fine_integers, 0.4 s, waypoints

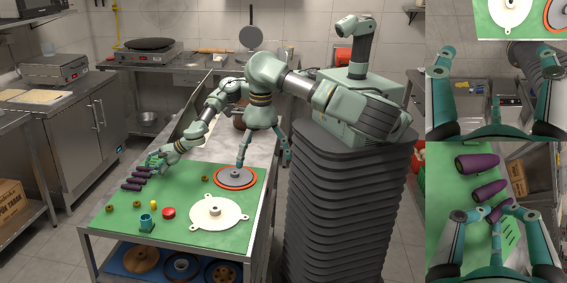R 770 -225 29, 75 -25 -61, 2 -92 39, 25, tips 0 -20 147, 17 10 147, -18 12 148. L 491 237 302, 0 0 -100, 0 -100 0, 142, tips 0 82 147, 71 -41 147, -71 -41 147. Base. Camera 823 1020 779, -22 -86 -46, -96 26 -3
77033,-22548,2908,25261,2616,11342,2480,0,-1981,14701,1688,982,14653,-1844,1175,14768,49108,23728,30211,31399,-8,0,14210,0,8198,14658,7107,-4105,14654,-7107,-4107,14653,0,0,0

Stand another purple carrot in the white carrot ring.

77058,-22525,2916,25251,2624,11346,610,0,-1237,14289,776,504,14144,-683,243,14060,49104,23749,30214,31404,-9,2,14210,0,8201,14656,7109,-4106,14653,-7108,-4107,14653,-2,-2,2
